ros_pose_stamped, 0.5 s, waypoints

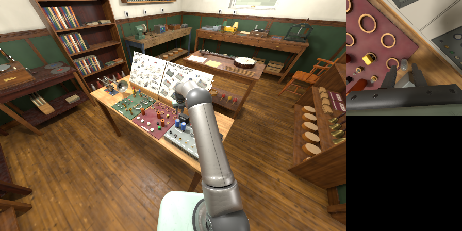R 680 159 68, 0 0 -100, 22 -97 0, 34. Head 5 46. Camera 13 156 718, 70 6 -72, 8 -100 0
pose: {position: {x: 0.6796, y: 0.1588, z: 0.0685}, orientation: {x: 0.994, y: 0.113, z: 0.000, w: 0.001}}
gripper: {position: 0.0338}
head: {pan: 0.079, tilt: 0.799}

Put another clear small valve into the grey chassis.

pose: {position: {x: 0.6797, y: 0.1577, z: 0.0505}, orientation: {x: 0.994, y: 0.113, z: 0.001, w: 0.000}}
head: {pan: 0.077, tilt: 0.799}
